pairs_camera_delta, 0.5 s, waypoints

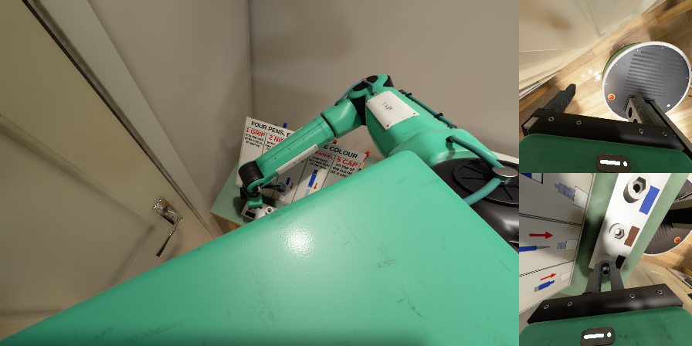R -21 112 809, -1 49 87, 12 87 -49, 15. L -295 591 787, 0 49 87, 90 -38 22, 110. Base. Head -26 60. Camera 1623, 0 -50 -87

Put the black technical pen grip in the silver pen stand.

R: position x=-2 y=+5 z=+0 rotation rx=-0.5 ry=+0.3 rz=-0.2 grip=-15 | L: position x=+0 y=+0 z=+0 | base forward=+0 left=+0 turn_left=+0.0
